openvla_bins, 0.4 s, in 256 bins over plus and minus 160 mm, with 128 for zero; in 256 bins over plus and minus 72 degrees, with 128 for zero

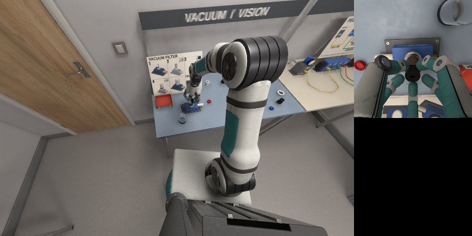R 108 -134 855, 0 50 87, -70 -62 36, 32, tips 0 -24 147, 23 -8 146, 14 19 146, -14 19 146, -23 -7 147. Camera 785, 0 -50 -87

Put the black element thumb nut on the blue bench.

128 128 128 129 169 198 52 128 128 128 128 128 128 128 128 128 128 128 128 128 128 128
